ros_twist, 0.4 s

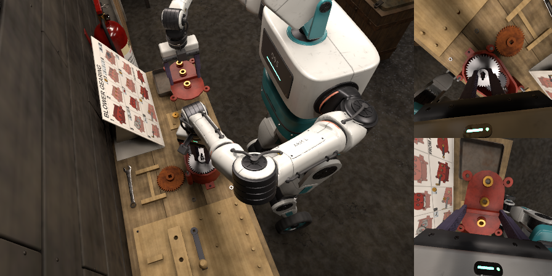R 384 -247 988, 0 0 -100, -100 -2 0, 96. L 406 65 905, 0 0 -100, 83 -55 0, 29. Base. Camera 459 559 1824, -8 -52 -85, -96 27 -7

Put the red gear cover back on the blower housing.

right_twist: {linear: {x: 0.000, y: 0.000, z: 0.000}, angular: {x: 0.00, y: 0.00, z: 0.00}}
right_gripper: {position: 0.086}
left_twist: {linear: {x: -0.002, y: 0.000, z: -0.023}, angular: {x: 0.00, y: 0.00, z: 0.00}}
left_gripper: {position: 0.000}
cmd_vel: {linear: {x: 0.000, y: 0.000}, angular: {z: 0.000}}
